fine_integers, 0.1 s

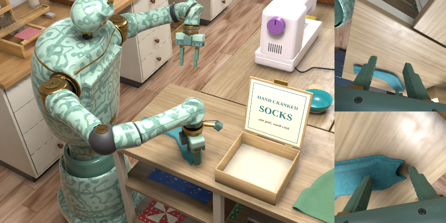R 581 -198 886, -4 6 -100, 58 -81 -7, 63. L 445 191 995, 1 -42 -91, 100 3 0, 46. Base. Camera 931 -1200 1945, -31 71 -63, 94 34 -8
58053,-19753,88582,-29237,-9381,373,6250,44475,19135,99508,19517,20072,-4312,4634,0,0,0

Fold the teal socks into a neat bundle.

57937,-19757,87438,-29279,-9396,371,6250,44471,19128,99510,19515,20073,-4314,4634,25,7,-1
